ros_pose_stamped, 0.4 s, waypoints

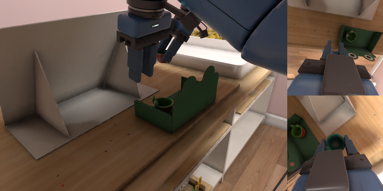R 497 -289 119, 43 38 -82, 68 -74 1, 58. L 451 1 170, 17 -12 -98, -38 -92 4, 26. Base. Camera 277 388 333, 36 -81 -46, -92 -38 -4
right_pose: {position: {x: 0.4974, y: -0.2890, z: 0.1186}, orientation: {x: -0.888, y: -0.348, z: -0.282, w: 0.104}}
right_gripper: {position: 0.0584}
left_pose: {position: {x: 0.4510, y: 0.0013, z: 0.1700}, orientation: {x: 0.976, y: -0.190, z: 0.097, w: 0.041}}
left_gripper: {position: 0.0260}
base: {forward: 0.0000, left: 0.0000, turn_left: 0.000}

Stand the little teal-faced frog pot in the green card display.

right_pose: {position: {x: 0.4039, y: -0.1779, z: 0.0969}, orientation: {x: -0.789, y: -0.535, z: -0.250, w: 0.169}}
right_gripper: {position: 0.0524}
left_pose: {position: {x: 0.4510, y: 0.0014, z: 0.1700}, orientation: {x: 0.976, y: -0.190, z: 0.097, w: 0.041}}
base: {forward: -0.0002, left: 0.0001, turn_left: 0.000}
